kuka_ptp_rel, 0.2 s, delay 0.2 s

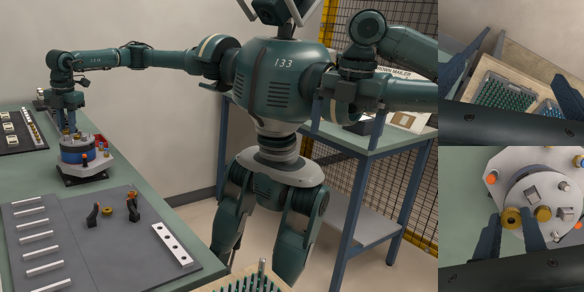R joints 70 79 -68 89 -94 93 165, 424 -502 138, 0 -1 -100, -42 91 -1, 25. L joints 131 80 -94 136 -57 109 -118, 253 290 302, 0 0 -100, 0 100 0, 110. Torso joints 466. Base. Camera 934 519 536, -72 -58 -38, -64 76 6

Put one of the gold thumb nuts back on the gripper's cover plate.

R: PTP_REL {A1 -0.26, A2 -0.21, A3 0.41, A4 -0.11, A5 -0.31, A6 0.20, A7 -15.33}
R: GRIP(40.3)
L: PTP_REL {A1 0.01, A2 -0.06, A3 0.01, A4 0.01, A5 0.03, A6 -0.02, A7 0.06}
